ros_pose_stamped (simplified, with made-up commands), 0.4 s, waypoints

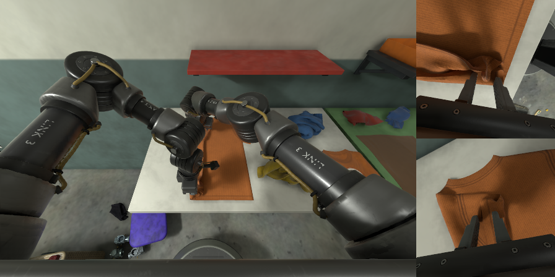R 704 22 826, 47 -11 -88, -23 -97 0, 26. L 368 59 830, 0 0 -100, -100 -1 0, 32. Base. Head 0 49. Camera 128 0 1392, 66 0 -75, 0 -100 0
right_pose: {position: {x: 0.7038, y: 0.0221, z: 0.8256}, orientation: {x: 0.962, y: -0.114, z: 0.247, w: 0.029}}
right_gripper: {position: 0.0258}
left_pose: {position: {x: 0.3682, y: 0.0592, z: 0.8298}, orientation: {x: -0.710, y: 0.704, z: -0.002, w: 0.001}}
left_gripper: {position: 0.0323}
base: {forward: 0.0000, left: 0.0000, turn_left: 0.000}
head: {pan: -0.002, tilt: 0.850}

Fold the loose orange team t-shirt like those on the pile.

right_pose: {position: {x: 0.7030, y: 0.0199, z: 0.8255}, orientation: {x: 0.962, y: -0.114, z: 0.247, w: 0.029}}
right_gripper: {position: 0.0158}
left_pose: {position: {x: 0.3685, y: 0.0590, z: 0.8299}, orientation: {x: -0.710, y: 0.704, z: -0.002, w: 0.001}}
left_gripper: {position: 0.0193}
